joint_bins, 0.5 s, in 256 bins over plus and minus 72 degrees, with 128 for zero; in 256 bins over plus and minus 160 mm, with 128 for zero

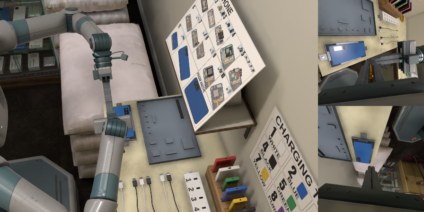R joints 75 46 -75 122 -83 55 -20, 511 -35 112, 0 71 -71, -100 0 0, 1. L joints 68 38 -62 121 91 -67 77, 512 -5 132, 0 -71 -71, 0 -71 71, 18. Torso joints 630. Base. Camera 474 -846 1219, 17 59 -79, 98 -21 5

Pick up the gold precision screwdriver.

128 128 128 128 128 128 128 1 128 128 128 128 128 128 128 0 128 128 128 128
